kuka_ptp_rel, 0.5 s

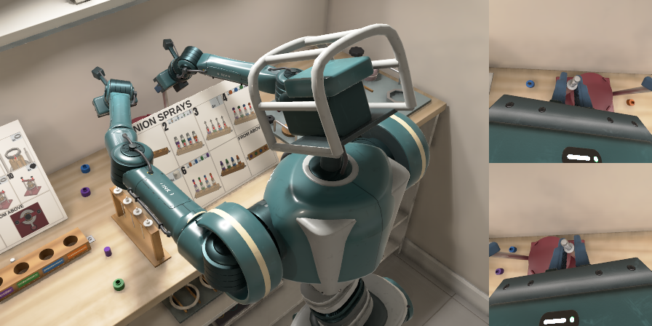R joints 91 3 -89 30 -107 48 23, 786 -80 193, 70 13 -70, 17 -98 0, 15. L joints 95 6 -102 34 -96 45 25, 783 93 192, 70 -12 -70, -17 -98 0, 15. Torso joints 401. Base. Camera -408 547 1057, 58 -46 -67, -64 -77 -3

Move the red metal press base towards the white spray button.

R: PTP_REL {A1 0.21, A2 0.23, A3 0.02, A4 0.47, A5 -0.08, A6 0.22, A7 0.24}
R: GRIP(0.0)
L: PTP_REL {A1 0.27, A2 0.33, A3 -0.03, A4 0.68, A5 -0.21, A6 0.17, A7 0.42}
L: GRIP(0.0)
